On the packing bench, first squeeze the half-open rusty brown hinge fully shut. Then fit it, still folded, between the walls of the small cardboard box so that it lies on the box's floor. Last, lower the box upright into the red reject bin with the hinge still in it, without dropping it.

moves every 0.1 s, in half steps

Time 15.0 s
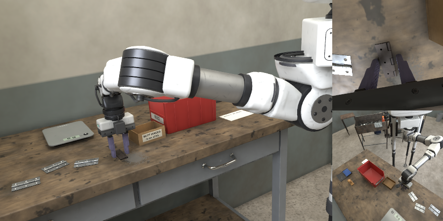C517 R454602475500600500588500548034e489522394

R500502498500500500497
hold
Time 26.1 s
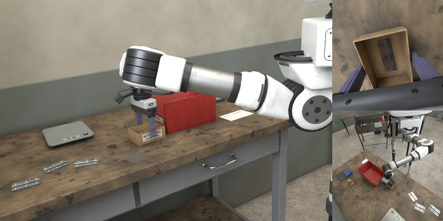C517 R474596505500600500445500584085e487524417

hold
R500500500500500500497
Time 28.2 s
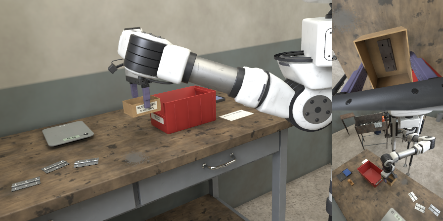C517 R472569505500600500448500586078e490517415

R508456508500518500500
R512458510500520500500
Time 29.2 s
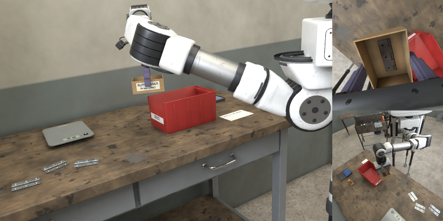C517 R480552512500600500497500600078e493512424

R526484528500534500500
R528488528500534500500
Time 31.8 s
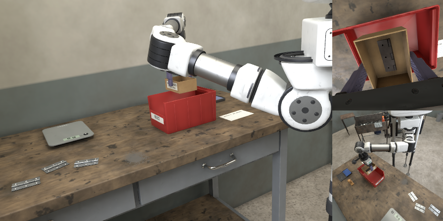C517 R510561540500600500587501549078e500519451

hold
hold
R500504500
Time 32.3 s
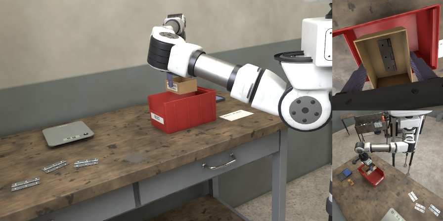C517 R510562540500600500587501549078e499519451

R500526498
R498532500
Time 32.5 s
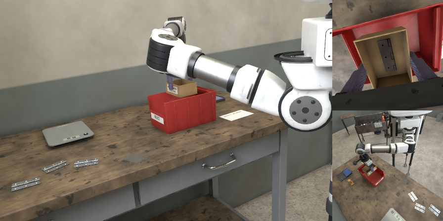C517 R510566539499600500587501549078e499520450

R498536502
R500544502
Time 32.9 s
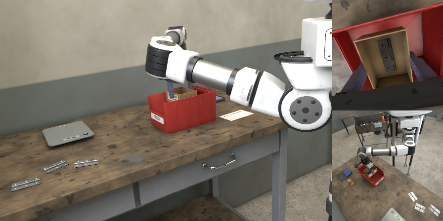C517 R510574540499600500587501549078e497524450

R500544500
R500544502
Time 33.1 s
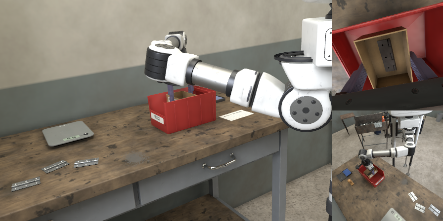C517 R510579540500600500587500549078e496526450

R500542502
R500542500
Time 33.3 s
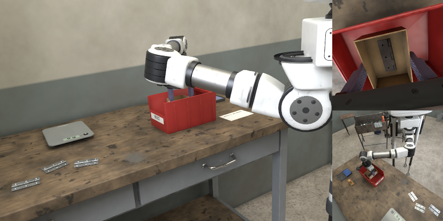C517 R510582540500600500587501549078e496528450

R500540500
R498538500
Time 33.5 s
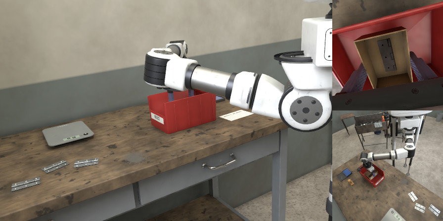C517 R510586540500600500587501549078e495530450

R500536502
R500532500
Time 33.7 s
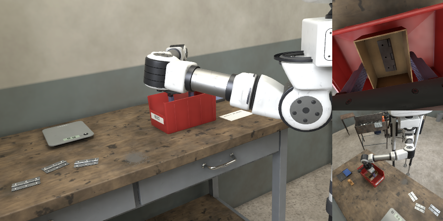C517 R510591540500600500587501549078e495532450

R502526500
R500518500
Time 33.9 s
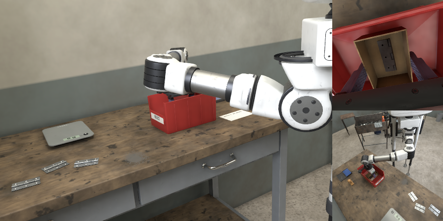C517 R510593540500600500587501549078e495533450

R500514500
R500510498
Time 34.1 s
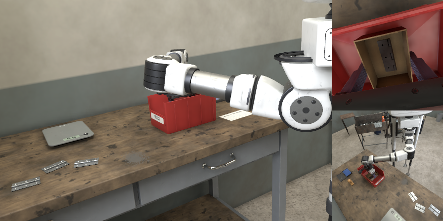C517 R510594540500600500587501549078e495534450

R500508498
R500504498
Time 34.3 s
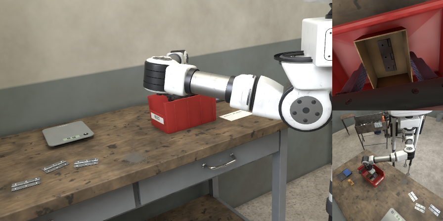C517 R510595540500600500587500549078e494534450

R500504500
hold
hold
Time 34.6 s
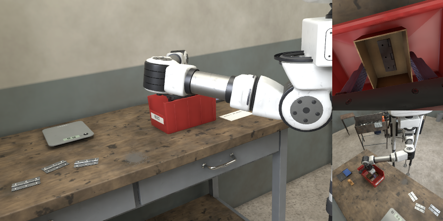C517 R510595540500600500587500549078e494535450

R500504500500500500531
hold
hold
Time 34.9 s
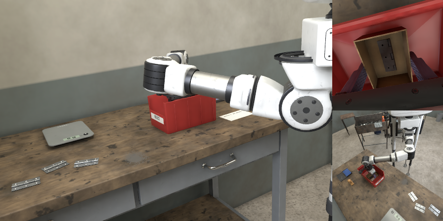C517 R510595540500600500587500549080e494535450

hold
hold
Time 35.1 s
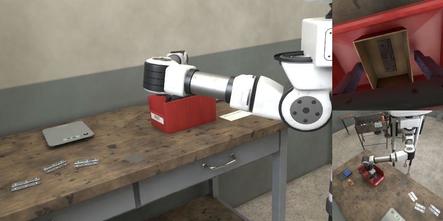C517 R510596540500600500587500549108e494535450

hold
hold
hold
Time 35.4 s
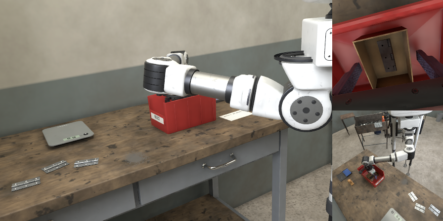C517 R510596540500600500587500549109e494535450

R498494500
R498486502
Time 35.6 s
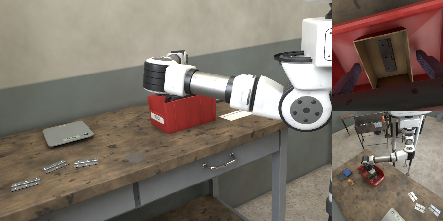C517 R510595540500600500587500549109e494535450

R498476502
R500468500
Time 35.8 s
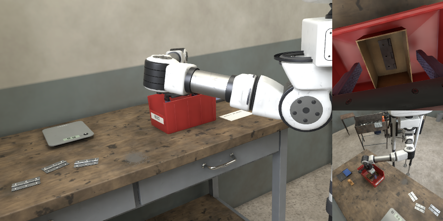C517 R509593540500600500587500549109e495534450

R500456500
R502444502
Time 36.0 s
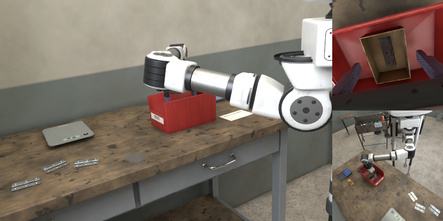C517 R509588540500600500587500549109e495532450

R502436502
R502434500
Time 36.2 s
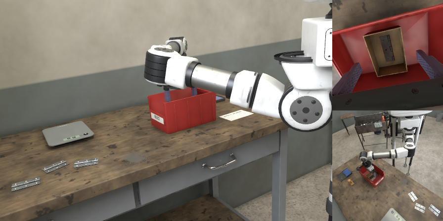C517 R510583540500600500587500549109e496529450

R500434498
R500430500
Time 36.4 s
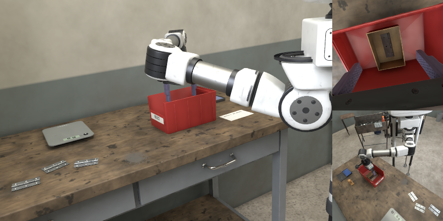C517 R510575540500600500587500549109e497525450

R500430500
R498432500
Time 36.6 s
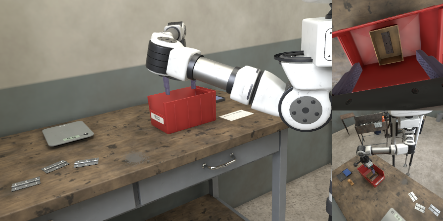C517 R510569540500600500587500549109e498522450

R498432498
R498434496
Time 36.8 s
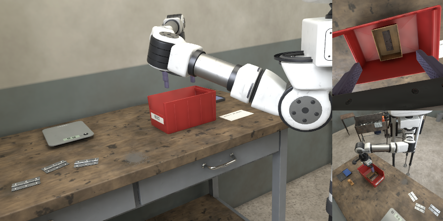C517 R509560540500600500587500549109e499519451

R502432496
R504434498
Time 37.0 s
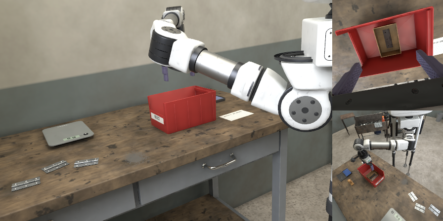C517 R510554539500600500587500549109e501516451

R502438502
R502446504
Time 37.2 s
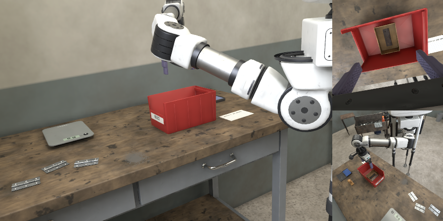C517 R510549539500600500587500549109e503513452

R500458500
R500468498
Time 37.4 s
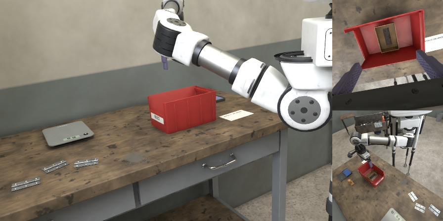C517 R510544540500600500587500549109e504511452

R500480498
hold
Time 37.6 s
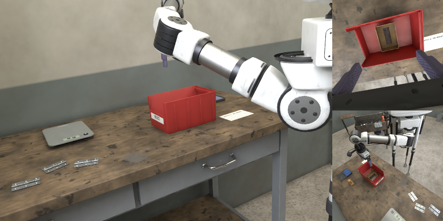C517 R510542539500600500587500549109e505510453

hold
hold
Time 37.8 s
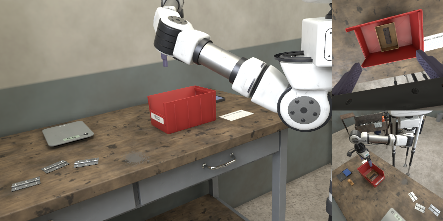C517 R510542539500600500587500549109e505510453

hold
hold
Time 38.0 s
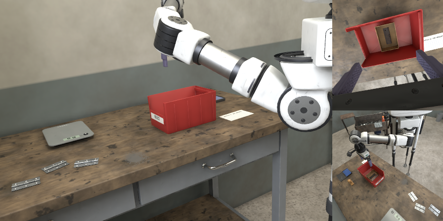C517 R510542539500600500587500549109e505510453

hold
hold
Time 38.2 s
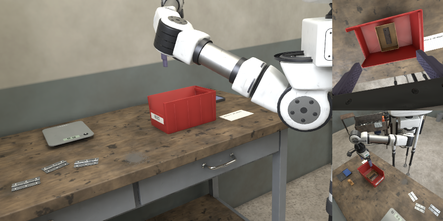C517 R510542539500600500587500549109e505510453

hold
hold
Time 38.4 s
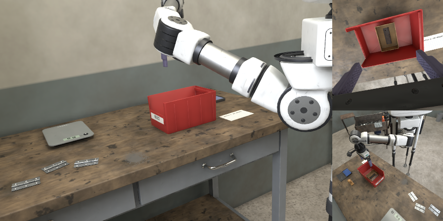C517 R510542539500600500587500549109e505510453

done
